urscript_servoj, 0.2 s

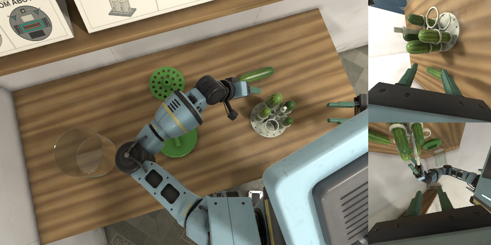R joints 57 64 -47 128 135 -35 -66, 378 -104 269, 7 99 -14, -100 7 0, 38. L joints 72 51 -60 111 92 -53 46, 480 119 149, 16 -73 -66, 5 67 -74, 59. Torso joints 456. Base. Camera 184 353 1118, 19 0 -98, 0 -100 0
servoj([0.9934, 1.1146, -0.8183, 2.2310, 2.3483, -0.6126, -1.1501]) # right
rq_move(168) # right
servoj([1.2537, 0.8937, -1.0388, 1.9322, 1.6018, -0.9302, 0.8085]) # left
rq_move(118) # left
set_torso([0.456])
set_base([0.000, 0.000, 0.0000])

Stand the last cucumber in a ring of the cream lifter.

servoj([0.9951, 1.1157, -0.8172, 2.2329, 2.3486, -0.6122, -1.1486]) # right
servoj([1.2461, 0.8719, -1.0356, 1.8735, 1.6091, -0.9081, 1.1252]) # left
